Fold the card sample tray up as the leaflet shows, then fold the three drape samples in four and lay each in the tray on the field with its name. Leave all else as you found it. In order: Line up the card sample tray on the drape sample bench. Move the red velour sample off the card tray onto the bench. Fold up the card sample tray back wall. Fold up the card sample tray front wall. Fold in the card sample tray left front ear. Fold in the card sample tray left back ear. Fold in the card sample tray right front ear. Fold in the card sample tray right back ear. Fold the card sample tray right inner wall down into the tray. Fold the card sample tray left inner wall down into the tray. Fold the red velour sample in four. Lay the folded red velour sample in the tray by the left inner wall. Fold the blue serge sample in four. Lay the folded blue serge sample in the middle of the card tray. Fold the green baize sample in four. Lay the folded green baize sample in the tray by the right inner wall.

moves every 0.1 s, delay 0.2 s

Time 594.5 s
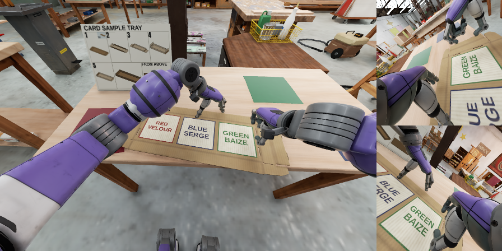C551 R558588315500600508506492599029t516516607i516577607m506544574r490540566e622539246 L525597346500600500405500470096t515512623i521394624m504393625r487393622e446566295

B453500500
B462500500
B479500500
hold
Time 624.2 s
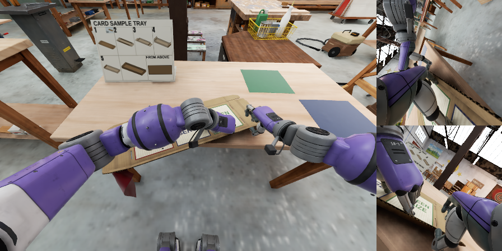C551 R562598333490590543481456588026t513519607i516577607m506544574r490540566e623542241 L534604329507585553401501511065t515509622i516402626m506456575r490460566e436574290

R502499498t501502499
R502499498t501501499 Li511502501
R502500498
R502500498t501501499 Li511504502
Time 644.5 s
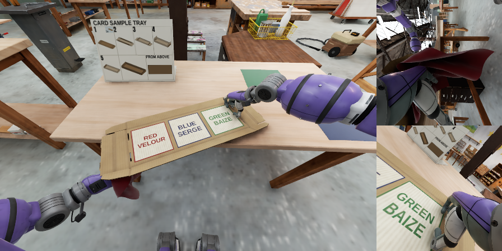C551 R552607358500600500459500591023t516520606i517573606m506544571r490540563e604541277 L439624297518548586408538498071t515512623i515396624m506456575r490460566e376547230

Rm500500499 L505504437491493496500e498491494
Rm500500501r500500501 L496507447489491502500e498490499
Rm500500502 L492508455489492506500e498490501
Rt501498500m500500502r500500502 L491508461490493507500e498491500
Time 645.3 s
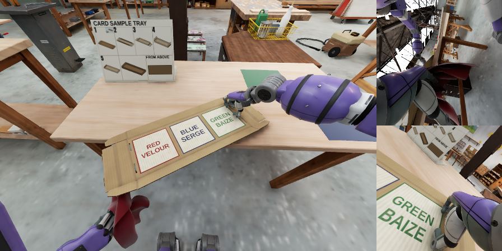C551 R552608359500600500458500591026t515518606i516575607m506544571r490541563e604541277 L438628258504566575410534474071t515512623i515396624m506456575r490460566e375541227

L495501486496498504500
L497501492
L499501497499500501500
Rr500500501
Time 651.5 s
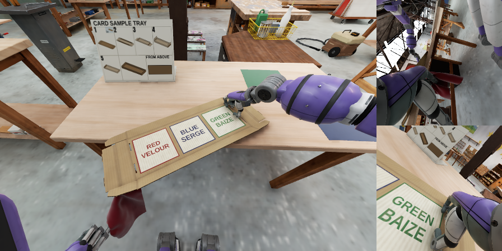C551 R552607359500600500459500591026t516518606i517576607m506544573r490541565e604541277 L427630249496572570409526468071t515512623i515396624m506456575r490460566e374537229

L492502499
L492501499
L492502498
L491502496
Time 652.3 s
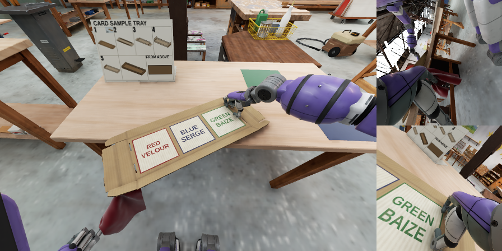C551 R552607359500600500459500591026t516518606i517576607m506544573r490541565e604541277 L421632248496572570409526468071t515512623i515396624m506456575r490460566e374536229

L491502495
L492502496
L495502498
hold
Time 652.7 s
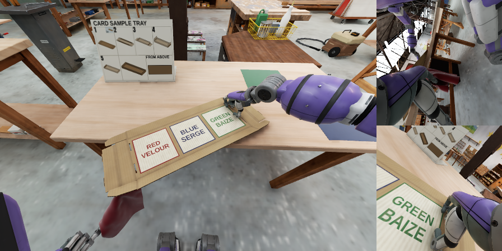C551 R552607359500600500459500591026t516518606i517576607m506544573r490541565e604541277 L417632245496572570409526468071t515512623i515396624m506456575r490460566e374536229

L499500500
hold
hold
hold
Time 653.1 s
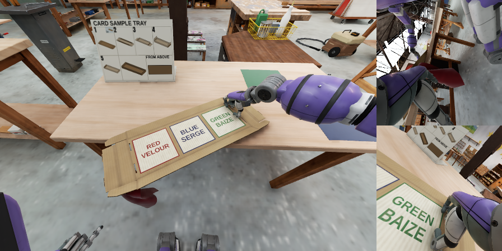C551 R552607359500600500459500591026t516518606i517576607m506544573r490541565e604541277 L416633245496572570409526468071t515512623i515396624m506456575r490460566e374536229

hold
hold
hold
hold
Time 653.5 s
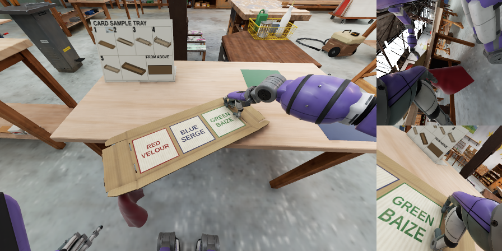C551 R552607359500600500459500591026t516518606i517576607m506544573r490541565e604541277 L416633245496572570409526468071t515512623i515396624m506456575r490460566e374536229

hold
hold
hold
hold
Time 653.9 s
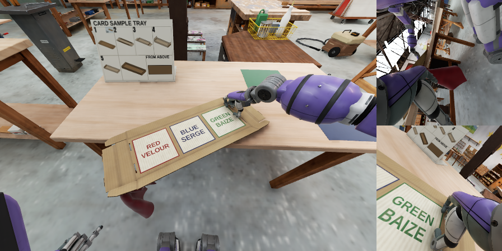C551 R552607359500600500459500591026t516518606i517576607m506544573r490541565e604541277 L416633245496572570409526468071t515512623i515396624m506456575r490460566e374536229

hold
hold
hold
hold
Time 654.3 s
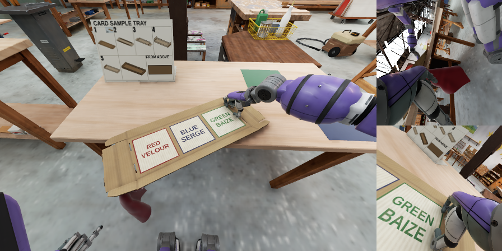C551 R552607359500600500459500591026t516518606i517576607m506544573r490541565e604541277 L416633245496572570409526468071t515512623i515396624m506456575r490460566e374536229

hold
hold
hold
hold
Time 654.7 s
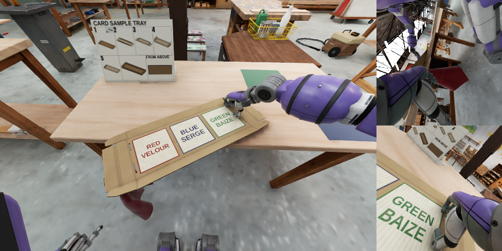C551 R552607359500600500459500591026t516518606i517576607m506544573r490541565e604541277 L416633245496572570409526468071t515512623i515396624m506456575r490460566e374536229

hold
hold
hold
hold
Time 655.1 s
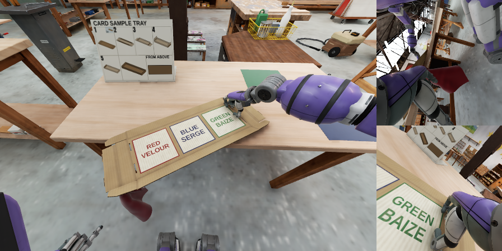C551 R552607359500600500459500591026t516518606i517576607m506544573r490541565e604541277 L416633245496572570409526468071t515512623i515396624m506456575r490460566e374536229

hold
hold
hold
hold
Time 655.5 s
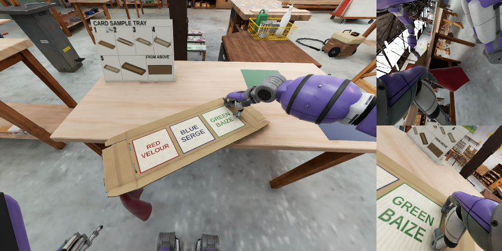C551 R552607359500600500459500591026t516518606i517576607m506544573r490541565e604541277 L416633245496572570409526468071t515512623i515396624m506456575r490460566e374536229

hold
hold
hold
hold
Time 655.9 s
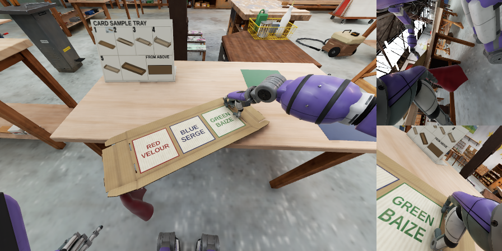C551 R552607359500600500459500591026t516518606i517576607m506544573r490541565e604541277 L416633245496572570409526468071t515512623i515396624m506456575r490460566e374536229

hold
hold
hold
hold
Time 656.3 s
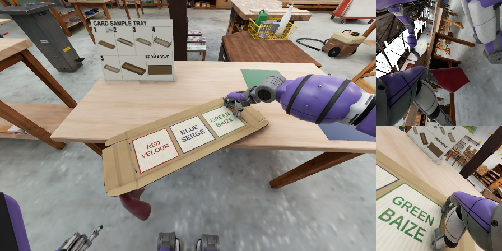C551 R552607359500600500459500591026t516518606i517576607m506544573r490541565e604541277 L416633245496572570409526468071t515512623i515396624m506456575r490460566e374536229

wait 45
Li502498499m499500509r500501504
Li504498500m498492529r500499523
Li505498500m498464546r498475549
Lm498442538r497448550
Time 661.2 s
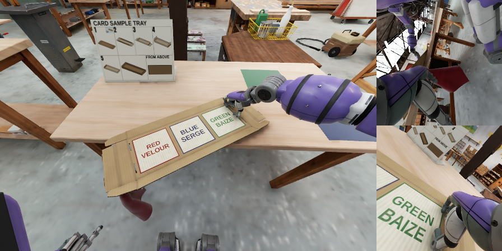C551 R552607359500600500459500591026t516518606i517576607m506544573r490541565e604541277 L416633245496572570409526468070t515512623i516397625m506457581r490461569e374536229

Lm500449519r497437528
Lm501474504r500462506
Lm500490499r501483498
Lr501492499
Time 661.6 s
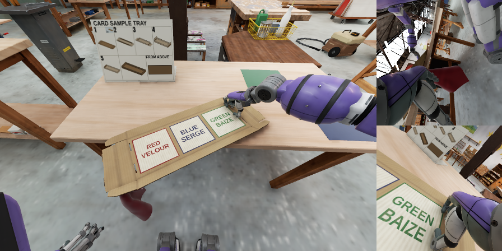C551 R552607359500600500459500591026t516518606i517576607m506544573r490541565e604541277 L416633245496572570409526468096t515512623i521395624m504400626r487405624e374536229

L502499500501501500500m500497499
L506497500504505502500
L510495499507509504500
L512493499508512505500
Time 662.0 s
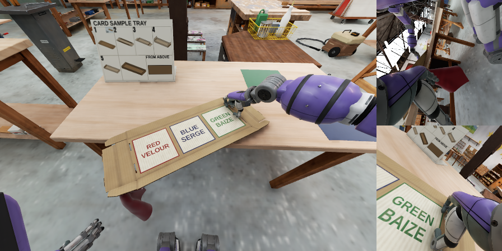C551 R552607359500600500459500591026t516518606i517576607m506544573r490541565e604541277 L416632245496571570408526469096t515512623i521394624m504394625r488393622e374536229

L512493500508512505500
L513493500508512505500
L513493500508512505500
L512493500508512505500
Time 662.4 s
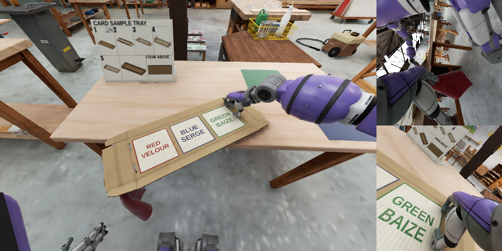C551 R552607359500600500459500591026t516518606i517576607m506544573r490541565e604541277 L421629245504562578403522487096t515512623i521394624m504394625r488393622e374536229

L512493501508511505500
L513494502509511504500
L514494504509511504500
L516494506509510504500
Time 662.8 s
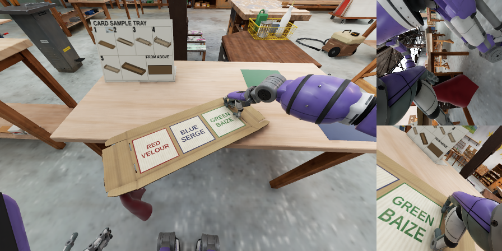C551 R552607359500600500459500591026t516518606i517576607m506544573r490541565e604541277 L426626245512555583401516504096t515512623i521394624m504394625r488393622e374535230

L517494508509510504500
L517494509509510503500
L516494510509510503500
L516494509509510503500
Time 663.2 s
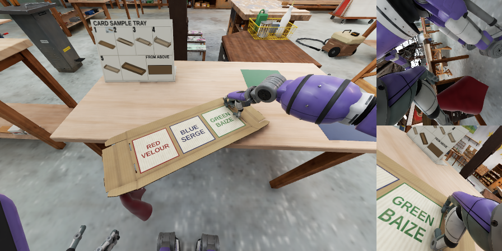C551 R552607359500600500459500591026t516518606i517576607m506544573r490541565e604541277 L434623248523543587403508522096t515512623i521394624m504394625r488393622e374535231

L515494508508509503500
hold
hold
L500500500500500500500
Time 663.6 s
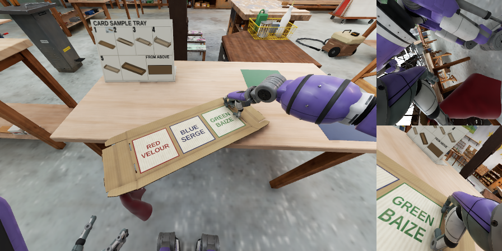C551 R552607359500600500459500591027t516518606i517576607m506544573r490541565e604541277 L441620251533533588406500535096t515512623i521394624m504394625r488393622e374535232

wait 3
L502502506
L504505512
L505506515
L505505514
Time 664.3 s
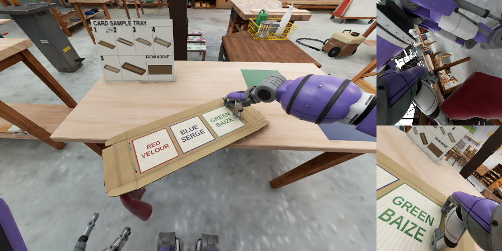C551 R552607359500600500459500591027t516518606i517576607m506544573r490541565e604541277 L441621253533533588406500535096t515512623i521394624m504394625r488393622e374535232

L506505514
L506505515
L506506516
L506506516
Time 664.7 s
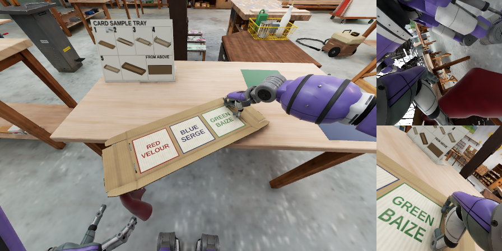C551 R552607359500600500459500591027t516518606i517576607m506544573r490541565e604541277 L444623259533533589406500535096t515512623i521394624m504394625r488393622e374537231

L505506515
L505505515
L505505514
L505505513
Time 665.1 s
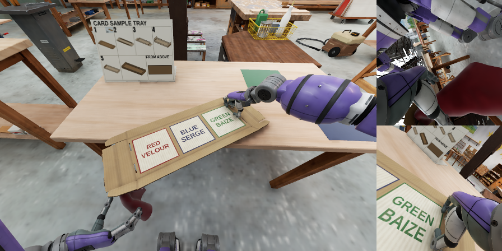C551 R552607359500600500459500591027t516518606i517576607m506544573r490541565e604541277 L446626266533533589406500535096t515512623i521394624m504394625r488393622e375541230

L505505514
L505505514
L503503509
hold
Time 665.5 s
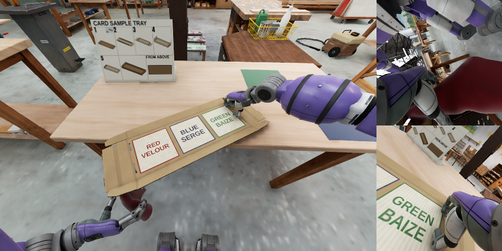C551 R552607359500600500459500591027t516518606i517576607m506544573r490541565e604541277 L448628271533533589406500535096t515512623i521394624m504394625r488393622e375544229

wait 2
Lt500490501i500504501m500506500r500505500
hold
Lt500492501i500505501m500506500
Lt500493500i500506500m500506500r500504500
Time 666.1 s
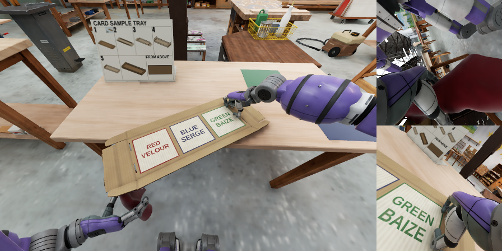C551 R552607359500600500459500591027t516518606i517576607m506544573r490541565e604541277 L449628272533533588406500535094t515507624i521397625m504397625r488396622e375545229

Lt500493500m500506500
Li500504500m500506500r500504500
Lt500493500i501505500m500505500r500504500
Lt500493500m500505500r500504500
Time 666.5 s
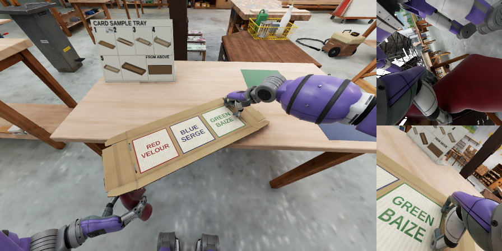C551 R552607359500600500459500591027t516518606i517576607m506544573r490541565e604541277 L449628272533533588406500535079t515498624i520404625m504404625r488400622e375545229

Lt500493500i500504500m500505500r500504500
Lt500495500i500505500m500505500r500504500
Lt500496500i500505500m500505500r500504500
Lt500497500i500505500m500505500r500504500
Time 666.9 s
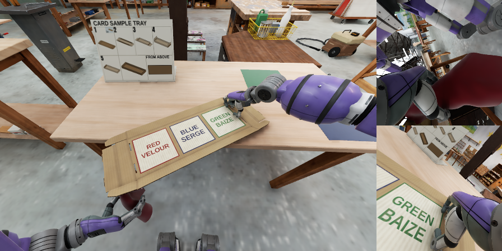C551 R552607359500600500459500591027t516518606i517576607m506544573r490541565e604541277 L449628272533533588406500535064t515489624i521409625m504411625r488406622e375545229

Lt500497500i500505500m500505500r500504500
Lt500497500i500505500m500505500r499504500
Lt500497500i500505500m500505500r499504500
Lt500497500i500505500m500505500r500504500
